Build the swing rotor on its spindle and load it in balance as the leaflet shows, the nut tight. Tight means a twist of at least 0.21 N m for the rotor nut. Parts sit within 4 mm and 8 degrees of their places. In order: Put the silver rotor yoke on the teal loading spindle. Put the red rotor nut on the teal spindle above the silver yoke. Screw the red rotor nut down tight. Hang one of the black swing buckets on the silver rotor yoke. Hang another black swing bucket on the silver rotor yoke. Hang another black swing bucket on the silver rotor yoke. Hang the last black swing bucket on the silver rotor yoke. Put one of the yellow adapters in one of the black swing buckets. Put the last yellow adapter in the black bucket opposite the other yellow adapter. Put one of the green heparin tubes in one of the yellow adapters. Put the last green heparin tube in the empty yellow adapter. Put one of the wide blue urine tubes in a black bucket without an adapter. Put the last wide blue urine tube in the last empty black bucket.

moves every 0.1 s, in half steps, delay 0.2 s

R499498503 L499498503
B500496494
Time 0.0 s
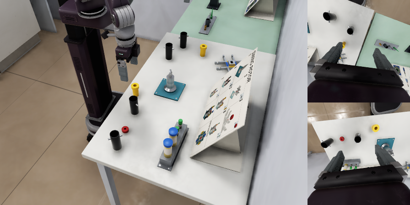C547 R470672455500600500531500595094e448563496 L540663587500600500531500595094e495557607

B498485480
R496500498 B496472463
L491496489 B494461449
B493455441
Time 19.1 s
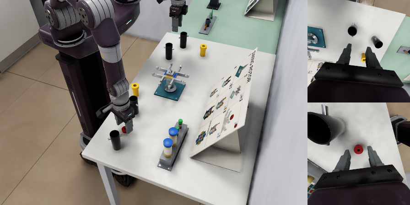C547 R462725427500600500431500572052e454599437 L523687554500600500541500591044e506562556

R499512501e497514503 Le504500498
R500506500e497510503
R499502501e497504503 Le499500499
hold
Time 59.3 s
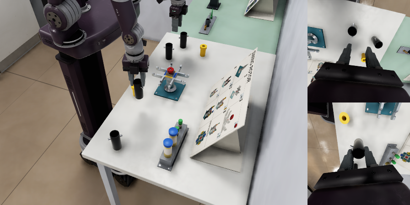C547 R481686458500600499600500492035e453565469 L523687554500600500541500591044e506562556

R589474548501470499500
R574492543501474499500
R558510534501478499500
R535520521
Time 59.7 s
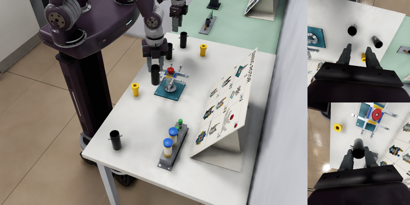C547 R500679468499600499599501513035e460567475 L524687554500600500541500591044e506562556

R513522509500494497500
R500514503
R497502500501500499500
hold
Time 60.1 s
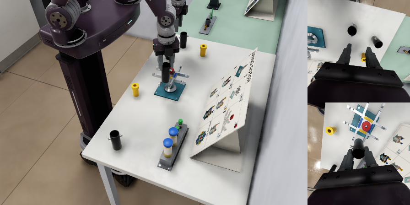C547 R507683472500600499598500522035e465571477 L524687554500600500541500591044e506562556

hold
hold
R497502500
R493508502500502500500
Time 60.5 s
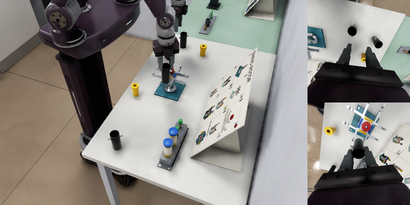C547 R507684472500600500598500522035e465571476 L524687554500600500541500591044e506562556

R492512500
R494518500
R496524499
R497530500
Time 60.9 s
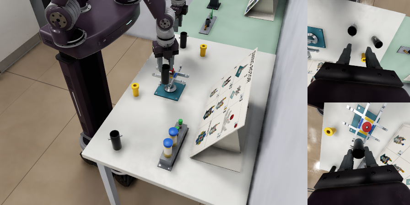C547 R506686472500600500598500521035e466572476 L524687554500600500541500591044e506562556

R499536499
R499538499
R497538500
R497534500
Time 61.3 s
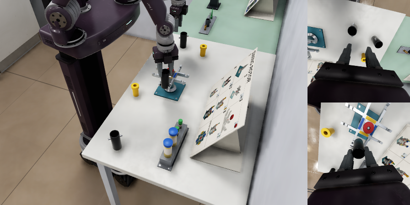C547 R506694472500600500598500521035e470578476 L524687554500600500541500591044e506562556

R497528500
R497520500
R497514500
R496510499
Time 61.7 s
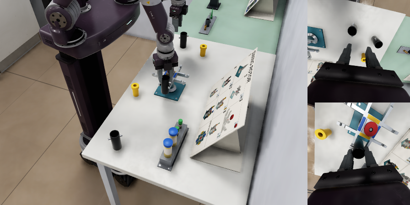C547 R506701472500600500598500521035e473583476 L524687554500600500541500591044e506562556

R497506500
R497504500
R497504500
hold
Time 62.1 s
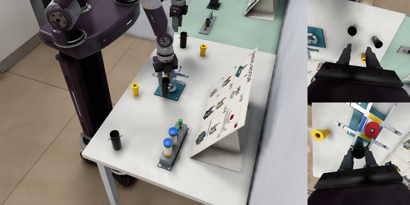C547 R506704472500600500598500521035e474584476 L524687554500600500541500591044e506562556

hold
R497498500
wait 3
R497498500500500500514
R497498500500500500513
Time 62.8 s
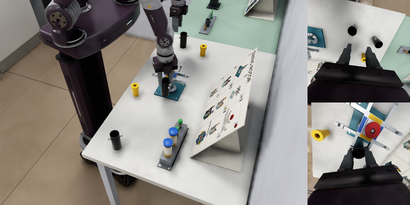C547 R506704472500600500598500521035e474584476 L524687554500600500541500591044e506562556

hold
R499500499
hold
R497496500
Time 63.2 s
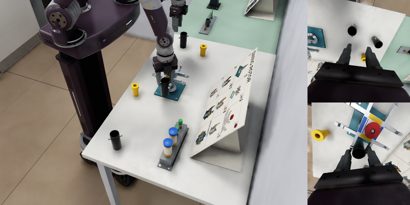C547 R506704472500600500598500521048e474585476 L524687554500600500541501591044e506562556

R497488500
R497474500
R488460489500500500510
R470448465500498500500
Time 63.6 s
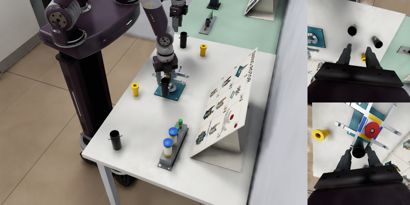C547 R506701472500600500598500521048e473582476 L524687554500600500541501591044e506562556

R449452437500496500500
R428476410499496501500
R416498396499496501500
R415508391499494501500
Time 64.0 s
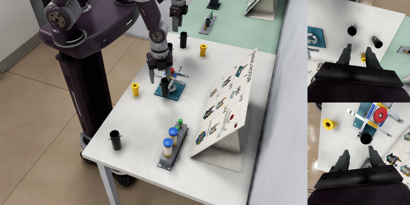C547 R496693460501600500597499523058e464574468 L524687554500600500541501591044e506562556

R415512388499494501500
R412514388499494501500
R411514387
R411514390496494502500
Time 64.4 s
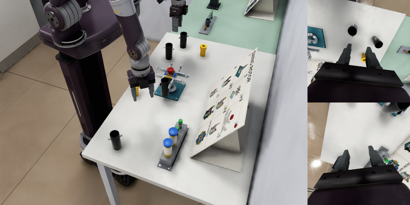C547 R478695435501600501596499527058e455574451 L524687554500600500541501591044e506562556

R416516396497494503500
R426520412497496503500
R441524431
R463524458496498502500
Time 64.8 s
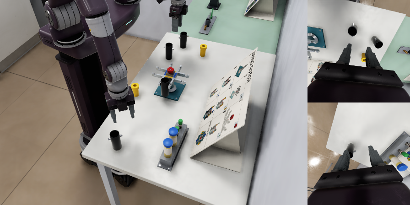C547 R461699413501600501595499531058e444578436 L523687554500600500541500591044e506562556

R482520481
R493510496
R497502500
R497498500500500500500
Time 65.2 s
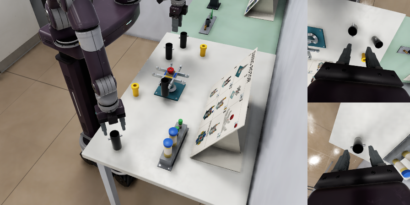C547 R456703407500600500595500532058e442582431 L524687554500600500541500591044e506562556

hold
hold
hold
hold
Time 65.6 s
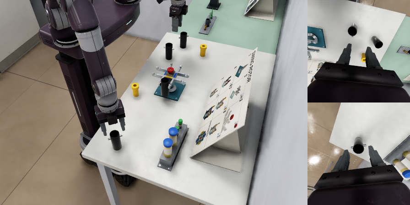C547 R456703407500600500595500532058e442582431 L524687554500600500541500591044e506562556

hold
R500498503
hold
R500500503
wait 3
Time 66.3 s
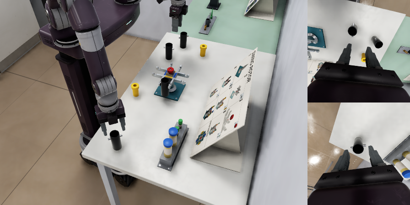C547 R456704408500600500595500532058e442582431 L524687554500600500541500591044e506562556

R497504500500498500500
R497514500
R497522500
R497524503
R497522503
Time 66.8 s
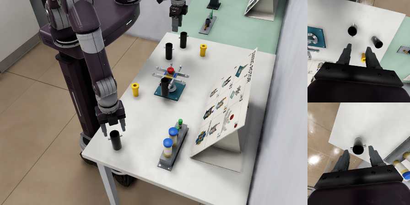C547 R456706407500600500595500532058e443584430 L524687554500600500541500591044e506562556

R499518501
R497510500
R499504501499498499471
hold
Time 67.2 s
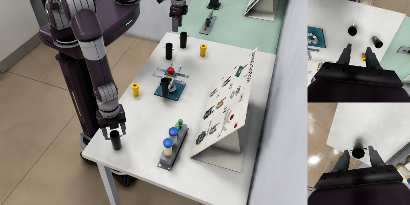C547 R456711407500600500595500532058e444588428 L524687554500600500541500591044e506562556

R499500501500500500500
hold
R499496501
R502482504
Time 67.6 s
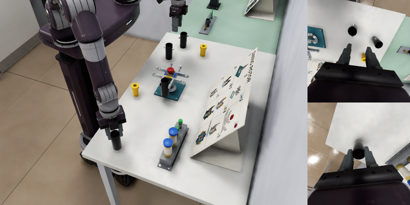C547 R456711407500600500594500533035e444588428 L524687554500600500541500591044e506562556

R509464511500498500500
R528450531500490500500
R549444553500482500500
R566446570500478500500
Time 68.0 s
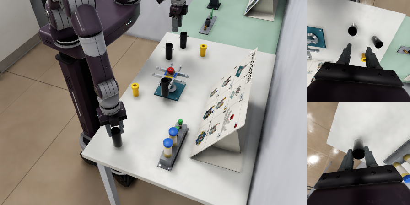C547 R459705410500600499593500536035e445582433 L523687554500600500541500591044e506562556

R576452580501476499500
R579454580503474500500
R577454578503474500500
R576458580503474500500
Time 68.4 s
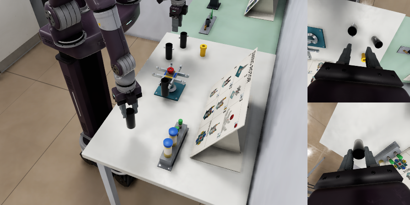C547 R475694426499600499585501552035e452573447 L524687554500600500541500591044e506562556

R575460581501474499500
R572458581501474499500
R573454580501474499500
R576456580503474500500
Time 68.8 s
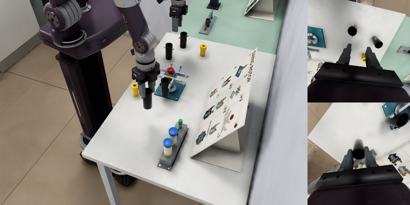C547 R491685444499600498574502568035e457569461 L524687554500600500541500591044e506562556

R576460580503476500500
R578466581503474497500
R580472581503474497500
R581484584501474499500
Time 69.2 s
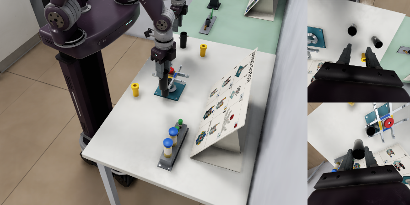C547 R508676461500600499559501581035e462568472 L524687554500600500541500591044e506562556

R576500583501474499500
R563524568501478499500
R546542544501484499500
R525542523
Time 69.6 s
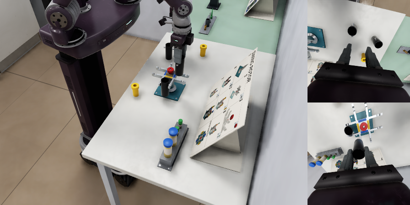C547 R524677478499600499544502590035e471574480 L524687554500600500541500591044e506562556

R507532507
R499516501
R497504500
hold
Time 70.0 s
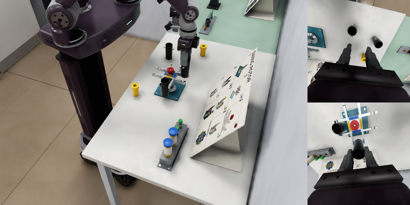C547 R528684481500600499541501591035e476580482 L524687554500600500541500591044e506562556

R499498499500498500500
hold
hold
hold
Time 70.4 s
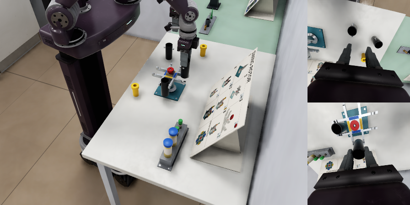C547 R528684481500600499540501592035e476581482 L524687554500600500541501591044e506562556

hold
hold
R496498499
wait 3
R496498499
R494502497501502499500
R494508497
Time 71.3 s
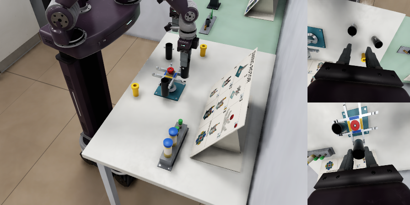C547 R528684481500600499540501592035e476580482 L524687554500600500541501591044e506562556

R496516499
R497524500
R497530500
R497536500
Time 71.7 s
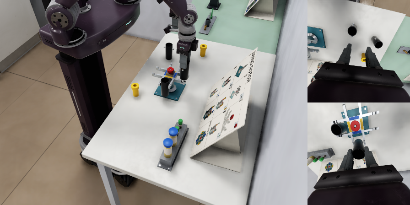C547 R527688481500600500541500591035e477582481 L524687554500600500541500591044e506562556

R499538499
R497538500
R497534500
R497528500
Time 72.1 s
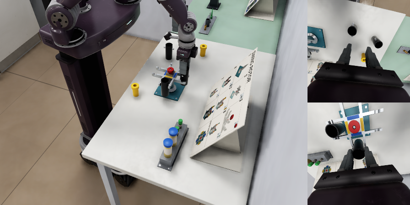C547 R527697481500600500541500591035e480588481 L524687554500600500541500591044e506562556

R496520499
R496514499
R497510500
R497508500
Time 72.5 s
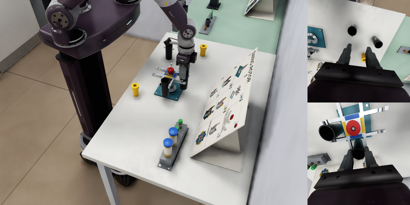C547 R527702481500600500541500591035e481592481 L524687554500600500541501591044e506562556

R499504499
R499502499
hold
hold
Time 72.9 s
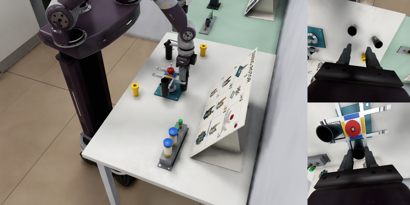C547 R527704481500600500541500591035e482593481 L524687554500600500541501591044e506562556

R497498500500500500514 L505506513500504500514
R497498500500500500513 L514514526500510500500
R497496500 L528528550500518500500
R497492500 L539542570501526499500
R497482500 L540550572501526499500
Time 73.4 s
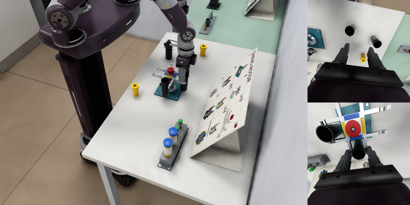C547 R527704481500600500541500591048e482593481 L526690558499600499546501589058e511566561

R494470495 L534552563501522499500
R476460476 L519542542501514499500
R457454455 L507528519501508499500
R437458432 L500512506
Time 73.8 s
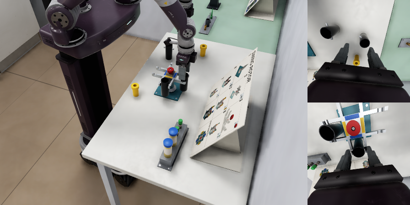C547 R527699480501600500541500591048e479588480 L535701573499600499561501580058e520576571

R424468415
R416478405
R413482405
R415482406
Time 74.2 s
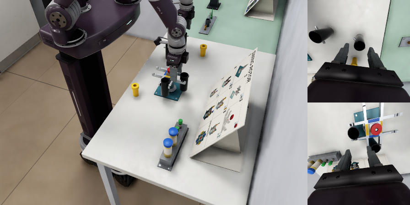C547 R513691464501600501541499591048e469577470 L535704574499600500563501578058e521578572

R418480409
R424484420
R436488434 L497498500
R454492456
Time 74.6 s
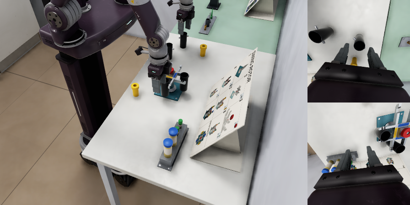C547 R495687444501600501541499591048e459571459 L535704574499600500562501578058e521578572

R470496473
R485498487
hold
R497500500499500501500
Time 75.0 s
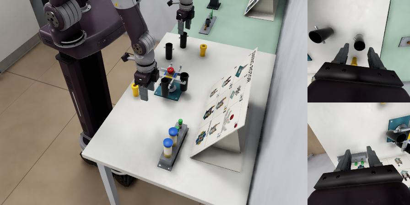C547 R487686436501600500541499591048e455570455 L535704574499600500562501578058e521578572

hold
hold
hold
hold
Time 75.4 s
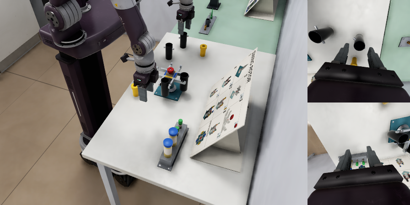C547 R487686436500600500541500591048e455570455 L535704574499600500562501578058e521578572

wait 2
L497498497
hold
L497498500
hold
L497502503500498500500
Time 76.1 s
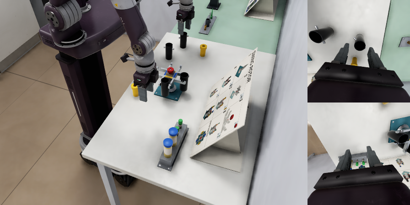C547 R487686436500600500541500591048e455570455 L535704574499600500562501578058e521578572

L496510504500496497500
L496516504500496497500
L496522502
L497522500500498500500
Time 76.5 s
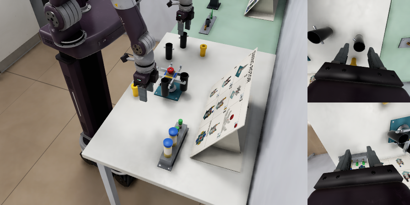C547 R487686436500600500541500591048e455570455 L535706575500600500561500579058e522580573

L497518500
L497514500
L497508500
L497502500500500500471
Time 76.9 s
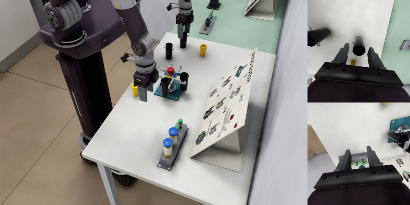C547 R487686436500600500541500591048e455570455 L535711575500600500560500580058e524585573

L497500500
hold
hold
L497490500
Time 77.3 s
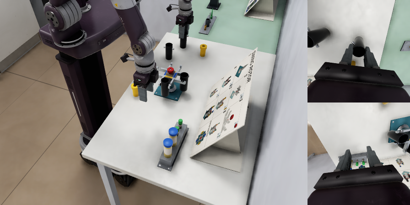C547 R487686436500600500541500591048e455570455 L535712575500600500560500580035e524585573

L496472499
L494444489500498500500e470452486
L487416475500492500500e446428470
L477406454500486500500
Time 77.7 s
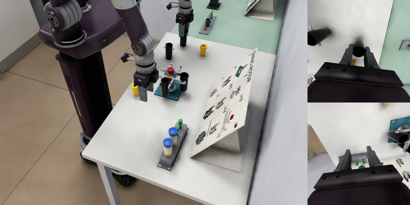C547 R487686436500600500541500591048e455570455 L535705574500600500559500580035e521579572

L464412430500480500500
L455430413499474501500
L451448405497472503500
L450464401496470502500
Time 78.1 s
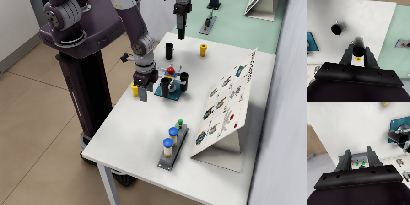C547 R487686436500600500541500591048e455570455 L528687560501600501547499588035e506563560

L448474396497468500500
L448484394499468501500
L445490391496468502500
L445494391496466502500
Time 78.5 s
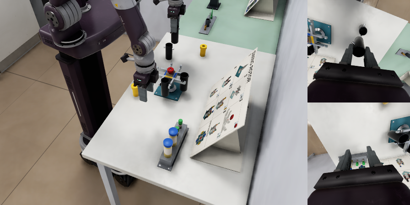C547 R487686435500600500541500591048e455570455 L518681538501600502525498597035e496558547

L448496393496466502500
L451496393496468502500
L448494393496468502500
L451496402497470503500
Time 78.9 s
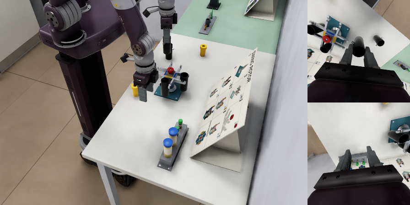C547 R487686435500600500541500591048e455570455 L507680515501600501500499600035e488558534

L456504414497474503500
L467514438496480502500
L480520466497488500500
L491516486
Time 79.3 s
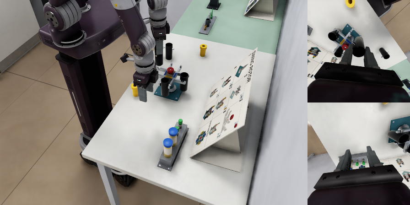C547 R487686435500600500541500591048e455570455 L498682496501600501481499598035e484562523

L497508497
L499500501
hold
hold
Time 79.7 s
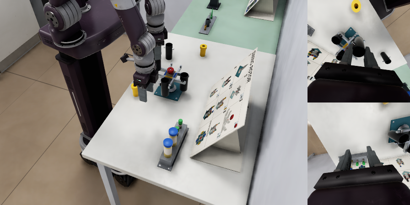C547 R487686435500600500541500591048e455570455 L497684494501600500479500598035e484563521

hold
hold
hold
L500498503
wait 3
L500502503499498501500
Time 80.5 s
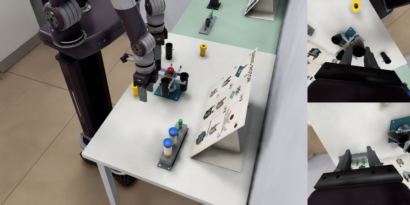C547 R487686435500600500541500591048e455570455 L497684494501600500479500598035e484563521

L500508503
L499514501
L499518501
L499524501
